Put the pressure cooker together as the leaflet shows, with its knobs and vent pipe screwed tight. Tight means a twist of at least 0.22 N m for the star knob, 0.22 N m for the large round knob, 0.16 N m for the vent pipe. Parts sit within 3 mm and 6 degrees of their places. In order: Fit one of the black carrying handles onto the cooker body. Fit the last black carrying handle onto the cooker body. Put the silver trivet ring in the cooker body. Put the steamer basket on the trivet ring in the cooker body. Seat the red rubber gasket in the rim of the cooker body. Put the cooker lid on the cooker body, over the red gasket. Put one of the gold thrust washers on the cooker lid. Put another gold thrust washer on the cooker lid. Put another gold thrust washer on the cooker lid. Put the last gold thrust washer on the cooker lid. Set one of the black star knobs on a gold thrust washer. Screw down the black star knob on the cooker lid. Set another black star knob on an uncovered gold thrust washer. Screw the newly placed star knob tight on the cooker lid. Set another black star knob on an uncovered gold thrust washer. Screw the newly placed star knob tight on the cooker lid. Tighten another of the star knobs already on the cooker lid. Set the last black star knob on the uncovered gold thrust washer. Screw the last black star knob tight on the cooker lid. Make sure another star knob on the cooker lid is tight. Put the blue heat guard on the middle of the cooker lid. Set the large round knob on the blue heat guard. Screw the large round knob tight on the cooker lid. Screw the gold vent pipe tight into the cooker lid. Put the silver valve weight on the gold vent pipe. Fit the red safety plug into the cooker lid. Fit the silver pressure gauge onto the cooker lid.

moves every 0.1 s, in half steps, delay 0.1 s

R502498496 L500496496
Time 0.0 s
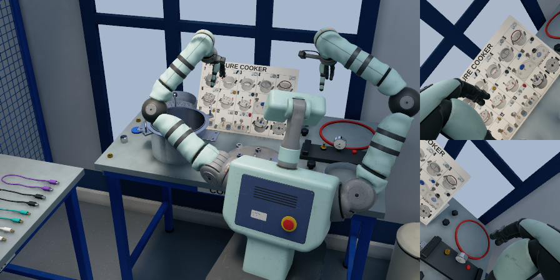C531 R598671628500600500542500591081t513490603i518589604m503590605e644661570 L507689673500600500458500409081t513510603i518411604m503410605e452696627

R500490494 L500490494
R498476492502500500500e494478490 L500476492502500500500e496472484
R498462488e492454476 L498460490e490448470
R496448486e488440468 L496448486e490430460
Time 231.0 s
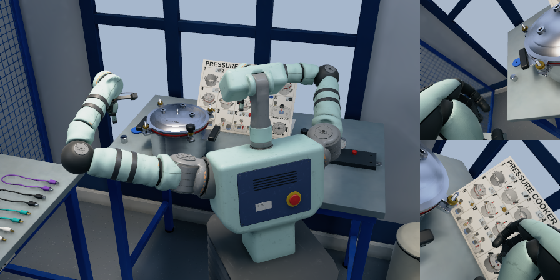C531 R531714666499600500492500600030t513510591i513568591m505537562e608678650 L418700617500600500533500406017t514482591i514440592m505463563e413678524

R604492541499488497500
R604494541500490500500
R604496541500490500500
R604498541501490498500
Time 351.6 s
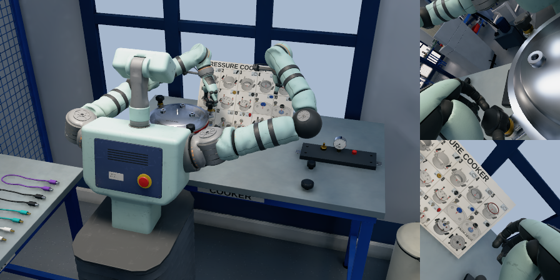C531 R563694657500600500532500595028t513511590i513567591m505536562e572677568 L501721685501600500450501587020t514484591i514438592m505464554e429696673

L496498499501412502500t498503500i499497500
L496496499501394502500i500498500
L496496499500390500500m500500501
L497496497499390498500t500499500m500500504
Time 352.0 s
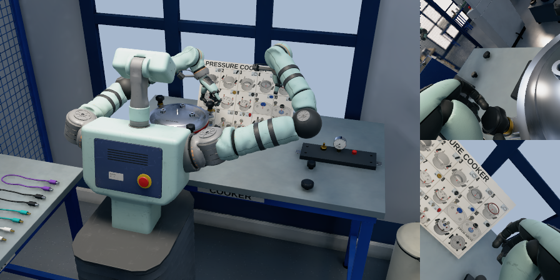C531 R563694658500600500532500595028t513511590i513567591m505536562e572677568 L500721685499600501413499550025t513487591i513436592m505464554e415699680

L497496497499390498500m500500505e458460506
L496496499501392498500t501499500m500500505
L496498499501392498500m500499504
L496498499499392498500m500499503
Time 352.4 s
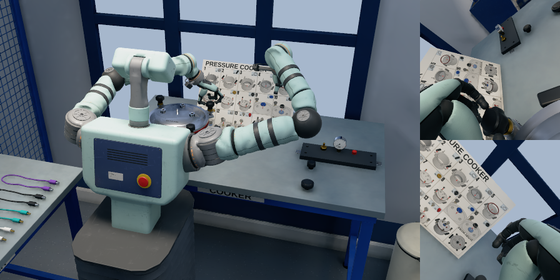C531 R563693657500600500532500595028t513511590i513567591m505536562e572677568 L500721685499600501405499469024t513486591i514435592m505464559e405690682

L498496499500392500500
L497494497501390502500m500500501
L495494497502390501500t500498500i500503500
L495494497502392501500t500495500i500505500
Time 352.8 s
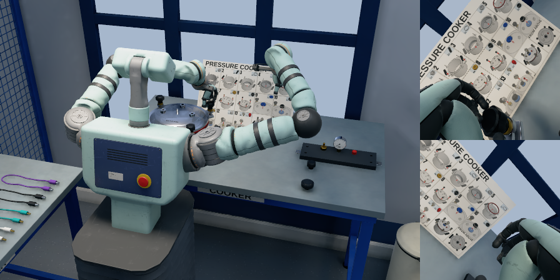C531 R563694657500600500532500595028t513511590i513567591m505536562e572677568 L500721685500600499459499409024t513486591i514435592m505463562e415673674

L495494497502398501500i500506500
L497494497502436501500t500501500i501506500
L497494497501486502500t501500499i501502499
L496498499498542501500t501496498i501505497m500500498
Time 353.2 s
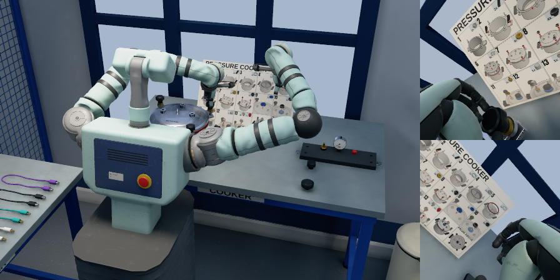C531 R563694657500600500532500595028t513511590i513567591m505536562e572677568 L500721685500600500523500403020t513484591i514439592m505463562e431664660

L498498499500586500500t501493498i501506496m500500497
L498496499500606500500t500495499i500505498
L499496498500610500500t500495499m500500497
L499496498499610498500t500495499i501507498
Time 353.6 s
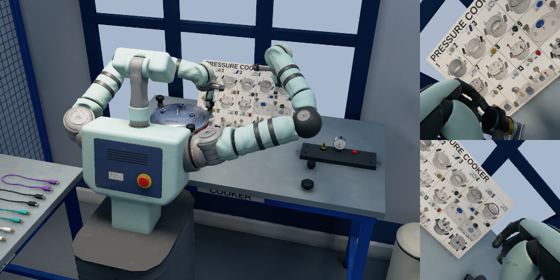C531 R563693658500600500532500595028t513511590i513567591m505536562e572677568 L500721685499600500483500401019t514483590i514440591m505463560e419669671

L499496498499610498500t499494499m500500497
L499496498500610500500t500493498i502510497
L499496498498610501500m500500497
L501498496498610499500t499492498
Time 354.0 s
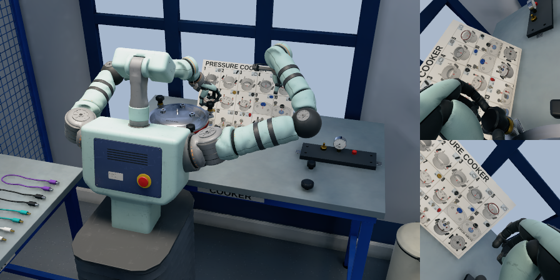C531 R563694658500600500532500595028t513511590i513567591m505536562e572677568 L500721685499600501410500455018t515483591i514440592m505463556e406686681

L499498496498608499500
L499498496499608498500m500499498
L500498494499610498500t498494498i501507497m500499499
L498498494500610500500t499498499i501502499m500500501
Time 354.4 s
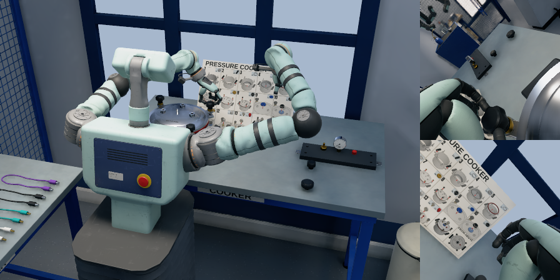C531 R563694657500600500532500595028t513511590i513567591m505536562e572677568 L500721685500600501406500535019t516483591i514440592m505463554e411698681

L498498494500604500500t499500500i500499500m500501501
L498498494500564500500t498501500i500499500
L498498494502522499500t498502500i500499500
Lt498503500i500498500
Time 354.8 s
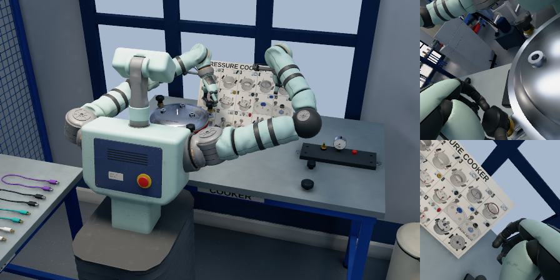C531 R563694657500600500532500595028t513511590i513567591m505536562e572677568 L501721684501600499450501587020t517484591i514439592m505463554e429696673

Lt498503500i500497500
L497496497501492502500t498503500
L498496499501454502500t499500500i500498500m500500503
L494498500501412502500t499499499m500500505
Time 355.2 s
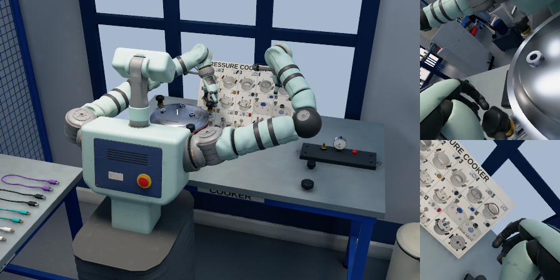C531 R563694657500600500532500595028t513511590i513567591m505536562e572677568 L501721684501600500450501586025t515487591i514436592m505463554e429696673

L492498500500394500500m500500505
L494496500501392498500
L496496499501390498500m500500502
L498496499499390498500t499499500i499500499m500500502
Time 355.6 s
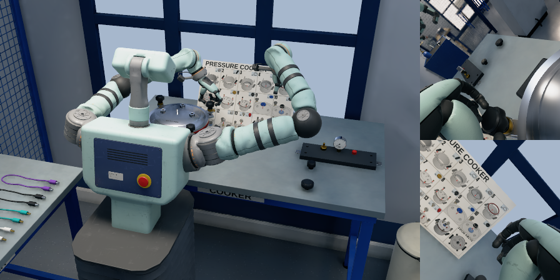C531 R562693658500600500532500595028t513511590i513567591m505536562e572677568 L500721685499600501405499530025t514487590i514435592m505463559e411698681

L498496499499392498500m500500502
L495496497501392498500e508432485
L495496497501392498500
L496496499500392500500m500500501
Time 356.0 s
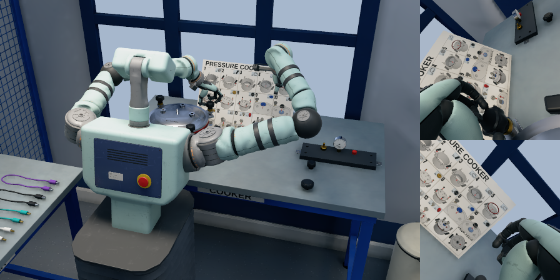C531 R563694657500600500532500595028t513511590i513567591m505536562e572677568 L500721685499600500413499450024t513486590i513435591m505463562e406684681

L496496499500392500500
L497496497502390501500t500498500i500503500
L497494497502390501500t501496500i501505500
L495494497502398501500
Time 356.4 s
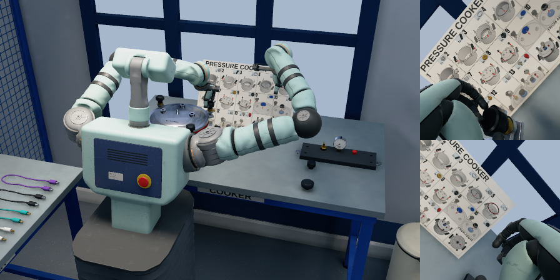C531 R563694657500600500532500595028t513511590i513567591m505536562e572677568 L500722685500600499468499405024t513486590i513435591m505464562e420668670

L495494497502438501500t500501500i501505500
L497494497501486502500t500501500i500501500
L496496499500542500500t500497499i500504498m500500499
L498498499500586500500t501494498i501507497m500500497
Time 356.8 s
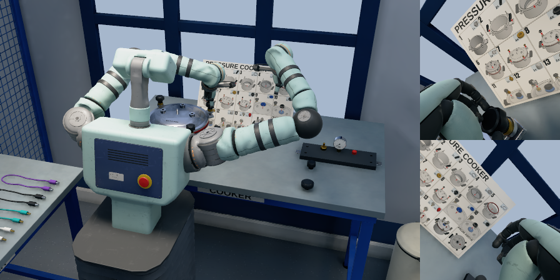C531 R563694657499600500532500595028t513511590i513567591m505536562e572677568 L500721685500600500525500403021t513485591i514439592m505464562e431663660

L498498499500606500500t500493498
L498496499500610500500t499493499i501508498m500500497
L499498498498610501500t498493499m500500497
L501498498498610499500i501509498
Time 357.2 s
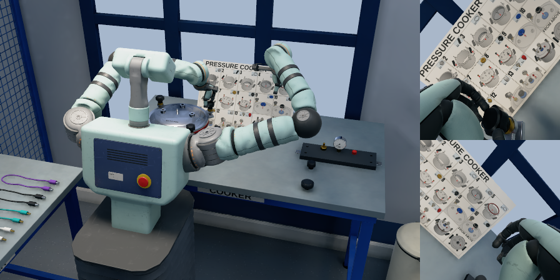C531 R562693658500600500532500595028t513511590i513567591m505536562e572677568 L499721685499600501454500411018t515483590i514440591m505463559e414672674

L501500496499610498500t498493498m500500497
L501500496499610498500
L499500498498610501500
L499502498498610501500i502509497m500500498
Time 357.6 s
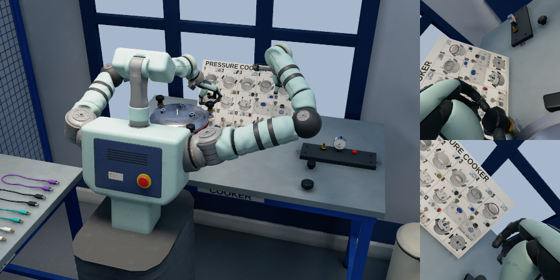C531 R563693657500600500532500595028t513511590i513567591m505536562e572677568 L500721685499600501403500474019t516483591i514440592m505463556e405689682

L499502498498610499500
L499502496498612499500t497495498i501507497
L500502492498612499500t499498499i501503499m500500501
L497500490499604498500t500501500i500500501
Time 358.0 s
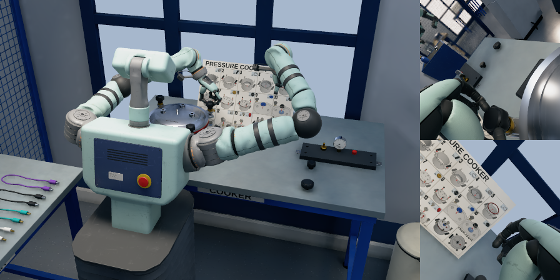C531 R563694658500600500532500595028t513511590i513567591m505536562e572677568 L500721685500600501415499553018t516482590i514439592m506463554e416698680

L497500490499566498500t500502500i500499500
L498500494500520500500t499501500
L497500497501480502500t499501500i500499499
L497500497501452502500t498504500i499496500e457532525
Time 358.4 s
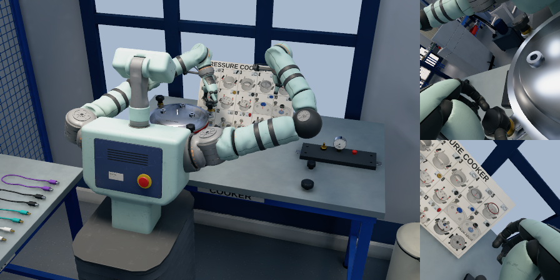C531 R563693657500600500532500595028t513511590i513567591m505536562e572677568 L501721684501600500450501587021t517484590i514438592m505463555e429696673

L498500499500440500500t498507500i499494500m500500503
L498496499499444498500t497506500m500500505
L497496497499466498500t498501500m500500505
Lm500500504
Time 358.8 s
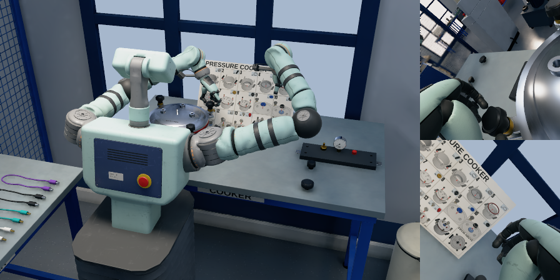C531 R563694658500600500532500595028t513511590i513567591m505536562e572677568 L501721685500600501420500560029t515490591i513433592m505464558e418701679

hold
hold
L496496499500500500500
L495496497
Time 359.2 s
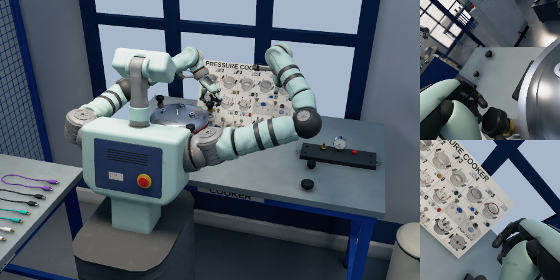C531 R563694657500600500532500595028t513511590i513567591m505536562e572677568 L501721685501600500417500556028t514489590i513432592m505464562e417701679

Lt500495500i501505500
hold
Li500505500
Lt500501500i501505500
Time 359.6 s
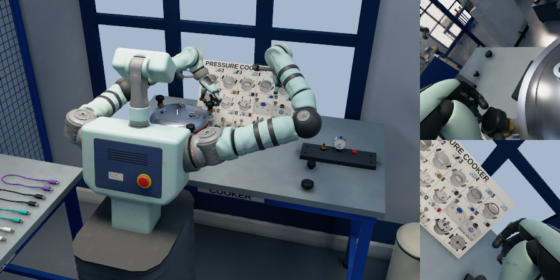C531 R563693657500600500532500595028t513511590i513567591m505536562e572677568 L500721684500600500417500556023t513486591i514436592m505464562e417701680

Lt500503500i501505500
Li501505500
Lt500496499i500504498
Lt501487497i502511495m500500498
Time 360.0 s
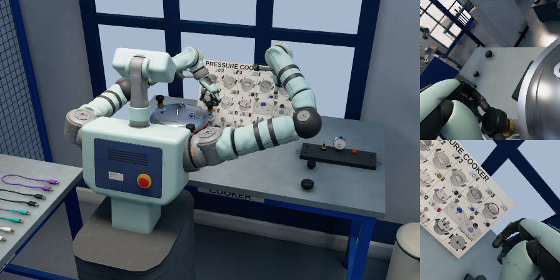C531 R563694657500600500532500595028t513511590i513567591m505536562e572677568 L501721684500600500417500556023t513488591i514441592m505464562e417701679

Lt501479494i503517490m500500497
Lt502484496i503515493
Lt501489497i502512495m500500497
Lt501492498i502510496
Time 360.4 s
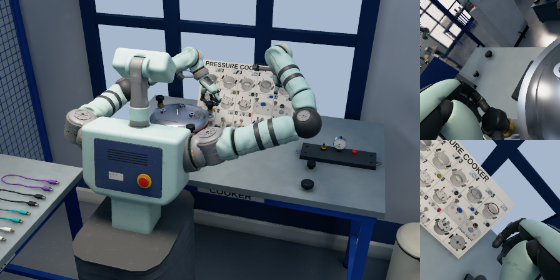C531 R563693657500600500532500595028t513511590i513567591m505536562e572677568 L501721684500600501417500556019t513484591i514441591m505463559e417701679

Lt501489497i502512494m500500497
Lt501487496i503515493
L498498499500504500500t501492497i502511495m500500497
L497498497500512500500t500491497
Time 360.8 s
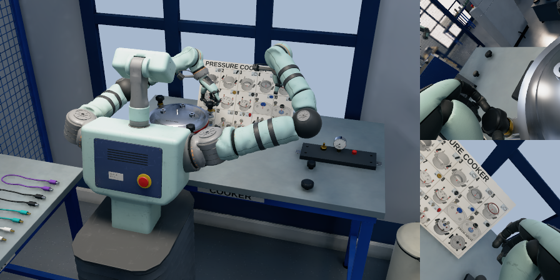C531 R563694657500600500532500595028t513511590i513567591m505536562e572677568 L500721685500600500418500557019t514484591i515441592m506463556e417701679

L497498497500516500500t500488496i502514493m500500498
L497498497500518500500t500486495i503516492m500499498
L497498497500520500500t500484494i503518490
L497498497500520500500t500482493i504520489
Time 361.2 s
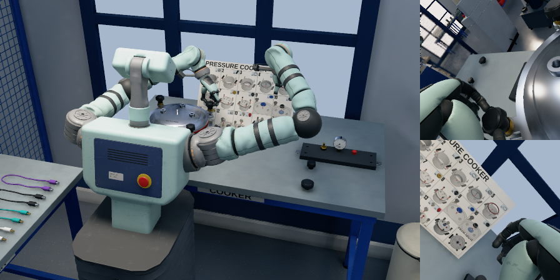C531 R563694658500600500532500595028t513511590i513567591m505536562e572677568 L501721685500600500425500566019t516483591i514441592m506463553e420700678

L496496495500520500500t499479492i505521487
L496496495499520498500
L496498495501520498500
L494498495502520499500
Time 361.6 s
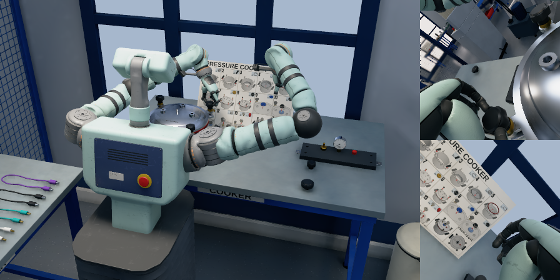C531 R563694658500600500532500595028t513511590i513567591m505536562e572677568 L501721685500600500435500576019t518483591i514441592m506462553e424699676

L494498495500520500500
L496498495500522500500
L496498495499518498500t496480491
hold
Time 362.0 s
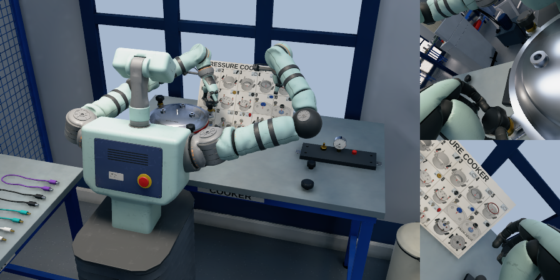C531 R563694657500600500532500595028t513511590i513567591m505536562e572677568 L501721685500600500447500585019t518483591i514441592m506462553e428697674

hold
L496498495500502500500t495480492
hold
hold
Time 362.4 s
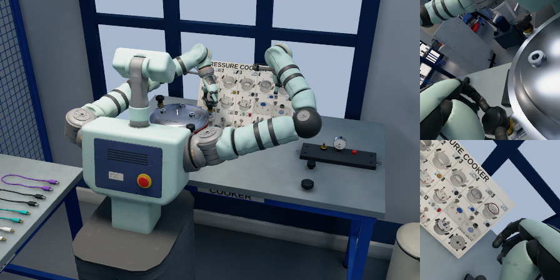C531 R563694658500600500532500595028t513511590i513567591m505536562e572677568 L501721685500600500448500585018t518483591i514441592m506462553e429697673

L497498497500500500500
Lt494480491i505522487
hold
hold
L497498497500500500500
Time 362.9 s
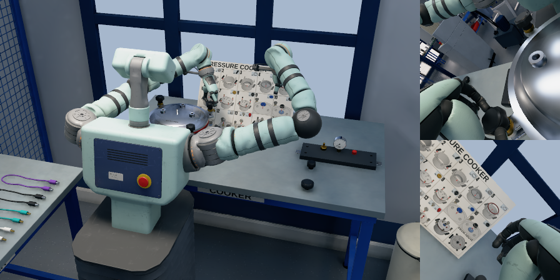C531 R563693657500600500532500595028t513511590i513567591m505536562e572677568 L501721685500600501447499585019t518483591i514441592m506462553e429697673

hold
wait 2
Lt495485495i503517492
Lt498496499i501505499
L498498499t500501500i500499500
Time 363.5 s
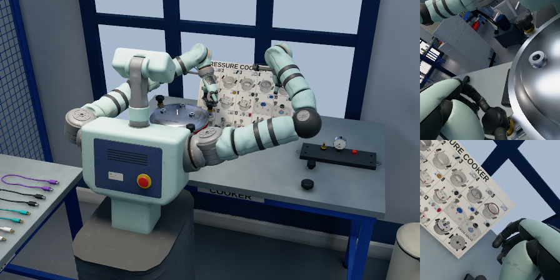C531 R563693657500600500532500595028t513511590i513567591m505536562e572677568 L501721685499600501447499585019t517483591i514441592m506462553e429697673

Lt500502500
Lt499502500i500498500
Lt499503500i500498500
Lt498506499i499493499m500501502
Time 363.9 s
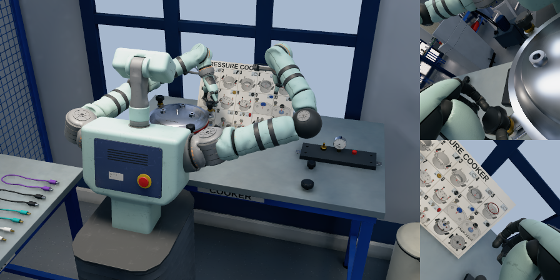C531 R563694657500600500532500595028t513511590i513567591m505536562e572677568 L501721685500600501447499585022t518485591i514439592m506462553e430697673

Lt495505499m500500505
Lt497502499m500500505
Lt498499500i500499500m500500505
Lt499499500m500500505
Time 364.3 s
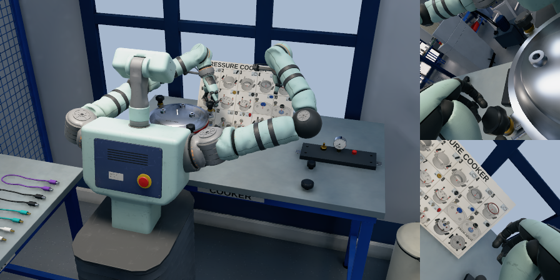C531 R563694657500600500532500595028t513511590i513567591m505536562e572677568 L501721685500600500447499585029t514490591i513432591m506463557e430697673

hold
Lm500500503
hold
hold
L495496497499478498500
